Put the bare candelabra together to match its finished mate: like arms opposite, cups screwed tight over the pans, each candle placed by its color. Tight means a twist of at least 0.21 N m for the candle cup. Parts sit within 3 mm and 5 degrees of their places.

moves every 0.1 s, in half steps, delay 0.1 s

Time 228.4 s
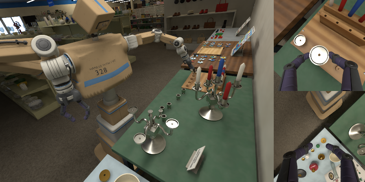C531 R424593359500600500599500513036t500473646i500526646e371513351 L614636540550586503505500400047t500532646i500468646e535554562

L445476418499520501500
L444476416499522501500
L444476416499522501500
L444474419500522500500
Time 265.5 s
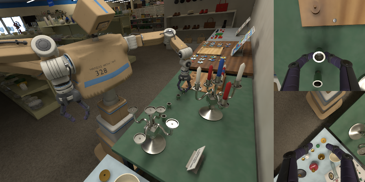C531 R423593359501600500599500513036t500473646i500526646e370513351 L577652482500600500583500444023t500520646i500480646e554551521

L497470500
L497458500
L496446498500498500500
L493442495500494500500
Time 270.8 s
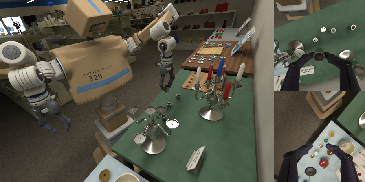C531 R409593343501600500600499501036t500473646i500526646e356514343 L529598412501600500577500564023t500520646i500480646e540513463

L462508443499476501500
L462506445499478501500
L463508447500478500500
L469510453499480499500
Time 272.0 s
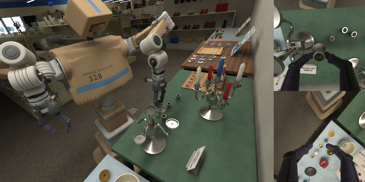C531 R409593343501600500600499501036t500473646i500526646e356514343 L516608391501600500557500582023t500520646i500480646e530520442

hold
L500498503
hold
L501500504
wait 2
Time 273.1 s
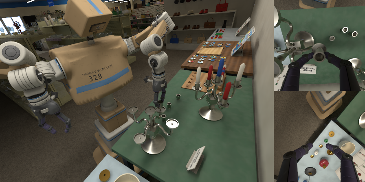C531 R409593343501600500600499501036t500473646i500526646e356514343 L517608391501600499557500582023t500520646i500480646e530521442

hold
L500500503
hold
hold
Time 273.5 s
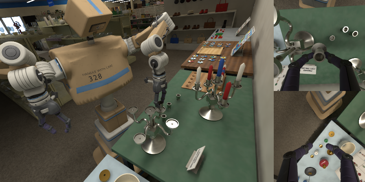C531 R409593343501600500600499501036t500473646i500526646e356514343 L517609391501600499557500582023t500520646i500480646e530521441

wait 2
L501498504
L501500504
L500502503
L500502503
L500500503
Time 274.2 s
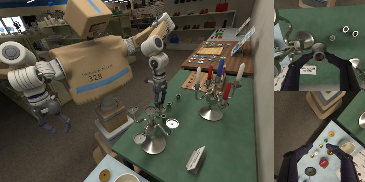C531 R409593343501600500600499501036t500473646i500526646e356514343 L517610391501600499557500582023t500520646i500480646e530522441

L500500503
L500500503
L500500503
hold
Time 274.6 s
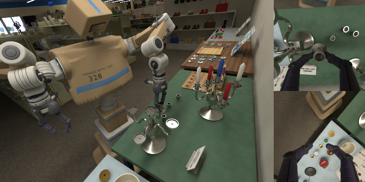C531 R409593343501600500600499501036t500473646i500526646e356514343 L517610391501600499557500582023t500520646i500480646e530522441

L500500503
hold
L501500504
L501500504
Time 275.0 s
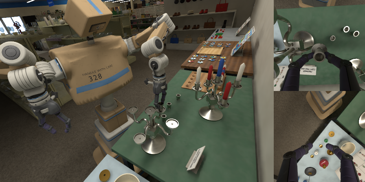C531 R409593343501600500600499501036t500473646i500526646e356514343 L517611391501600499557500582023t500520646i500480646e531522441

hold
L500500503
L498502504
L500498503
hold
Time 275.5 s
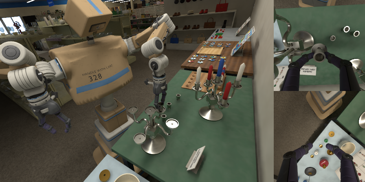C531 R409593343501600500600499501036t500473646i500526646e356514343 L517611391501600499557500582023t500520646i500481646e531523441

hold
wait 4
L498498504500508500500t500484494i500522491
L498498504500524500500t500486495i500520492
L500498503500544500500t500487495i500518493
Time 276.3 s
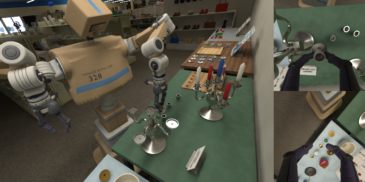C531 R409593343501600500600499501036t500473646i500526646e356514343 L517611391501600499558500581023t500520646i500481646e531523441

L501500504500564500500t500488496i500517494
L501500504500576500500i500516494
L500498503500578500500t500489496
L500498503500576500500
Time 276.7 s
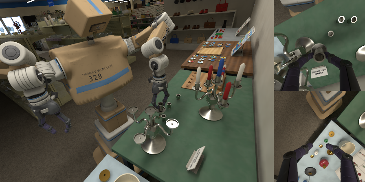C531 R409593343501600500600499501036t500473646i500526646e356514343 L517611391501600499586500551023t500520646i500480646e530521441

L500500503500576500500i500516495
L501500504500578500500i500515495
L500498506500576500500t500490497
L501498504501578499500
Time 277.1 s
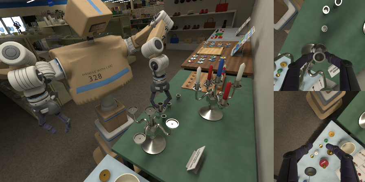C531 R409593343501600500600499501036t500473646i500526646e356514343 L517611391500600499600500499024t500520646i500480646e528519441

L500500503501578499500
L501500504500576500500
L500498506500578500500
L501498504500578500500
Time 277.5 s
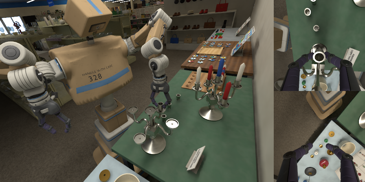C531 R409593343501600500600499501036t500473646i500526646e356513343 L517611390500600500584500446024t500520646i500480646e526517441

L501500504500578500500
L501500504500576500500
L501500504500578500500
L501498504500578500500
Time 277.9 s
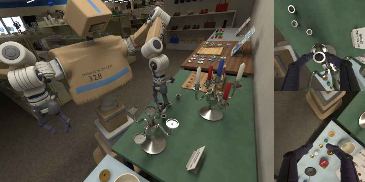C531 R409593343501600500600499501036t500473646i500526646e356513343 L517612390500600500543500410024t500520646i500480646e524514441

L501498504500576500500
L501500504500578500500
L501500504500578500500
L501498504500576500500
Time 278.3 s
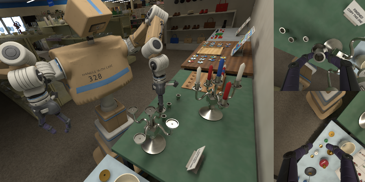C531 R409593343501600500600499501036t500473646i500526646e356513343 L517612390500600500488500401024t500520646i500480646e522512441

L501498504500576500500
L501500504500576500500
L500500503500578500500
L500498503500578500500
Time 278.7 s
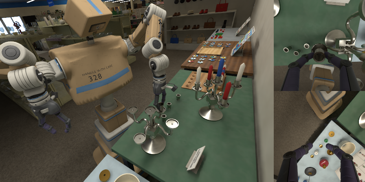C531 R409593343501600500600499501036t500473646i500526646e356513343 L517612390500600500438500422024t500520646i500480646e519510441

L500500503500576500500
L500500503500578500500
L500498503500578500500
L500498503499578499500
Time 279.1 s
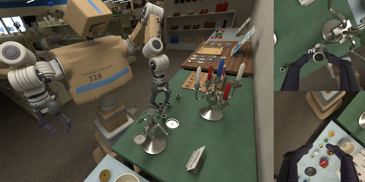C531 R409593343501600500600499501036t500473646i500526646e356513343 L517612390500600500406500466024t500520646i500480646e516508440

L500500503499576499500
L500500503500568500500
L500498503500554500500
L501498501500534500500
